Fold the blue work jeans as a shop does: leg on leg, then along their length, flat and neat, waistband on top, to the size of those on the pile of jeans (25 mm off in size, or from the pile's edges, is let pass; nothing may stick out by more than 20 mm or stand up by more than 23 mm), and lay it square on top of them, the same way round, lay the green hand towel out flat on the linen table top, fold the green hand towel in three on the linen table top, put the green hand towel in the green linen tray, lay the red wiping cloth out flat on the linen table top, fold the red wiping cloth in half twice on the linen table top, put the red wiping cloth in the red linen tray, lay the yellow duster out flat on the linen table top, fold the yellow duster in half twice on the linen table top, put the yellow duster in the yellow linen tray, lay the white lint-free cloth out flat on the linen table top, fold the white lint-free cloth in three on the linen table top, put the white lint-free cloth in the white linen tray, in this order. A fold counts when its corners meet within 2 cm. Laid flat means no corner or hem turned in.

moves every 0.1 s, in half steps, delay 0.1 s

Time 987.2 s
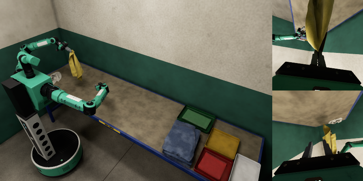C539 R392810657448531579417500445036e402773524 L321743718583550475529500596003e187744733

L497498499
hold
hold
hold
hold
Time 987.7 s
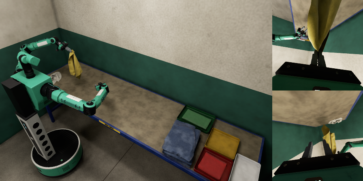C539 R392810657448531579417500445036e402773524 L321743718583550475529500596003e187744733

hold
hold
hold
hold
hold
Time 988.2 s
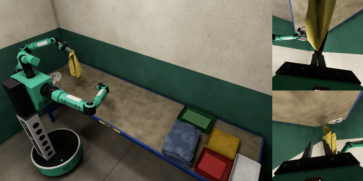C539 R392810657448531579417500445036e402772524 L321743718583550475529500596003e187744733

hold
hold
hold
hold
hold
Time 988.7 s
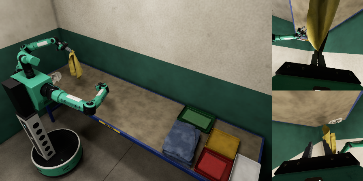C539 R392810657448531579417500445036e402772524 L321743718583550475529500596003e187744733

hold
hold
hold
hold
hold
